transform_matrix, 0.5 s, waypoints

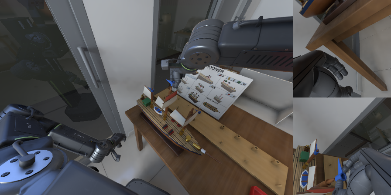R 473 45 1076, 0 -1 -100, 92 39 0, 4, tips 15 26 90, 16 48 92, 5 37 55, -9 35 48, -18 34 44. L 305 262 682, 9 0 -100, -100 0 -9, 21, tips 13 -23 105, 19 -57 105, 5 -56 105, -8 -34 55, -18 -32 50. Base. Camera 130 31 1316, 67 26 -69, 35 -94 0
right matrix: -0.388 0.922 0.004 0.473 0.922 0.388 -0.005 0.045 -0.006 0.002 -1.000 1.076; gripper: 0.004; thumb: 0.015 0.026 0.090; index: 0.016 0.048 0.092; middle: 0.005 0.037 0.055; ring: -0.009 0.035 0.048; little: -0.018 0.034 0.044
left matrix: -0.003 -0.996 0.086 0.305 -1.000 0.003 -0.001 0.262 0.000 -0.086 -0.996 0.682; gripper: 0.021; thumb: 0.013 -0.023 0.105; index: 0.019 -0.057 0.105; middle: 0.005 -0.056 0.105; ring: -0.008 -0.034 0.055; little: -0.018 -0.032 0.050
base: 0.000 0.000 0.000

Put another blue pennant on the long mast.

right matrix: -0.428 0.904 0.012 0.473 0.904 0.428 -0.012 0.047 -0.016 0.005 -1.000 1.074; gripper: 0.000; thumb: 0.015 0.028 0.089; index: 0.016 0.043 0.089
left thumb: 0.012 -0.023 0.104; ring: -0.008 -0.034 0.056; little: -0.017 -0.032 0.050
